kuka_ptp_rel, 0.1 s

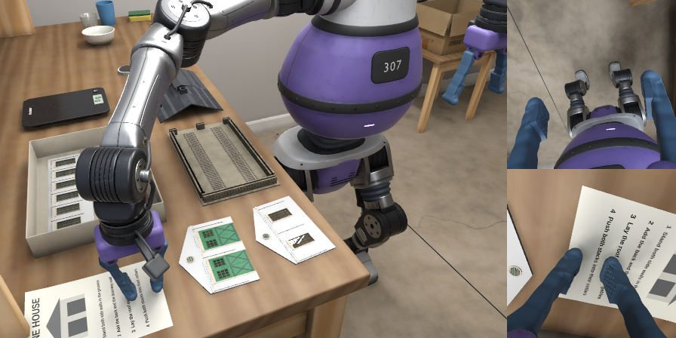R joints 91 61 -119 36 -66 75 -28, 494 -700 26, 0 0 -100, 0 -100 0, 22. L joints 96 5 -82 86 95 -99 82, 443 -42 197, 0 0 -100, 0 -100 0, 100. Torso joints 241. Camera 930 -698 533, -75 31 -59, 39 92 -1

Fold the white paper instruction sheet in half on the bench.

R: PTP_REL {A1 -0.55, A2 -0.23, A3 0.11, A4 -0.41, A5 0.28, A6 -0.25, A7 -0.21}
